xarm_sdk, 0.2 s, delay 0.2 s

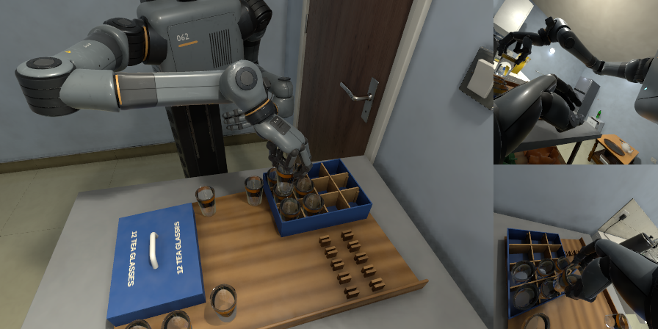R 561 -28 186, 0 0 -100, 91 42 0, 42, tips 16 18 124, 26 76 125, 6 77 124, -13 42 57. L 245 -11 149, -42 -89 -15, -76 44 -47, 15, tips 17 -31 123, 25 -63 124, 6 -63 124, -14 -63 121. Camera 916 -343 627, -64 37 -68, 54 84 -5
right.set_servo_cartesian([561.0, -28.1, 186.3, 179.9, 0.0, 114.6])
right.set_gripper_position(371)
right.move_thumb(16.3, 17.8, 123.5)
right.move_index(26.2, 75.6, 124.5)
right.move_middle(5.6, 76.8, 124.4)
right.move_ring(-13.5, 42.2, 56.8)
left.set_servo_cartesian([244.8, -10.6, 148.7, -107.8, -60.5, 170.2])
left.set_gripper_position(135)
left.move_thumb(16.6, -31.2, 123.4)
left.move_index(24.9, -62.7, 124.4)
left.move_middle(5.6, -63.1, 124.3)
left.move_ring(-14.0, -63.4, 121.2)

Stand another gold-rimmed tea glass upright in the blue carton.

right.set_servo_cartesian([540.4, 69.2, 186.7, 179.7, -0.1, 114.7])
right.set_gripper_position(240)
right.move_thumb(17.6, 33.0, 120.6)
right.move_index(25.3, 67.2, 123.3)
right.move_middle(5.6, 69.3, 123.1)
right.move_ring(-13.2, 41.4, 57.2)
left.set_servo_cartesian([244.7, -10.4, 148.5, -107.8, -60.5, 170.2])
left.set_gripper_position(138)
left.move_thumb(16.5, -30.6, 123.4)
left.move_index(24.8, -62.9, 124.4)
left.move_middle(5.6, -63.2, 124.3)
left.move_ring(-14.6, -63.3, 121.2)
